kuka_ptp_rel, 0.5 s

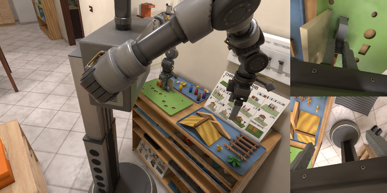R joints 133 -1 -136 98 -38 37 -165, 517 -59 410, 0 0 -100, -11 -99 0, 110. L joints 49 88 -107 120 -42 -36 -108, 190 554 77, -1 19 -98, -62 -77 -14, 15. Torso joints 931. Base. Camera 295 -686 862, -17 79 -59, 97 24 4

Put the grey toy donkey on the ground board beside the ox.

R: PTP_REL {A1 -0.06, A2 -0.06, A3 -0.04, A4 -0.15, A5 0.00, A6 0.08, A7 -0.06}
L: PTP_REL {A1 0.45, A2 -1.51, A3 0.50, A4 -0.41, A5 -3.92, A6 -0.42, A7 3.19}
L: GRIP(0.0)
